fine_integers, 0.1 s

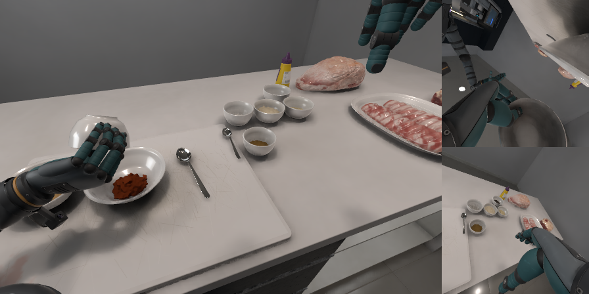R 442 -3 369, 0 0 -100, 100 0 0, 96, tips 15 -12 123, 21 106 124, 4 106 125, -13 107 122, -28 104 102. L 321 358 199, 94 9 33, -9 100 -2, 0, tips 18 -41 123, 21 -54 126, 4 -49 122, -11 -44 120, -28 -50 109. Camera 129 41 431, 69 34 -64, 45 -90 0
44174,-311,36887,-22225,-22194,28,9600,1494,-1193,12310,2112,10563,12425,394,10616,12531,-1255,10666,12163,-2816,10434,10224,32137,35780,19863,-765,12377,661,0,1772,-4139,12316,2058,-5413,12588,377,-4915,12234,-1138,-4439,11977,-2804,-5028,10935

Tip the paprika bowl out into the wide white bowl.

44174,-289,36886,-22225,-22196,6,9600,1493,-1193,12310,2112,10562,12425,393,10616,12531,-1256,10666,12164,-2816,10434,10224,32171,35640,19898,-747,12377,681,0,1339,-6741,10985,1927,-2998,11339,477,-4311,11827,-1137,-4492,12019,-2796,-5025,10935
